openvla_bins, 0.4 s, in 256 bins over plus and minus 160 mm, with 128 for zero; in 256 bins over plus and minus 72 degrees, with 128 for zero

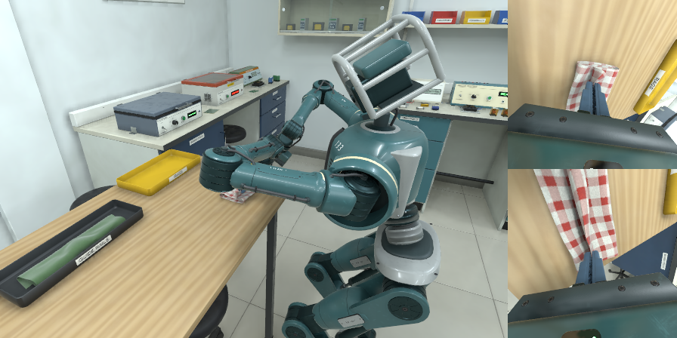R 40 -3 1181, -47 66 59, -77 -63 10, 2. L -39 69 1038, -45 66 60, -78 -62 9, 3. Base. Camera 578, 0 -89 -46

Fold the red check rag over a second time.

138 136 127 128 128 129 38 138 136 127 129 127 130 36 128 128 128
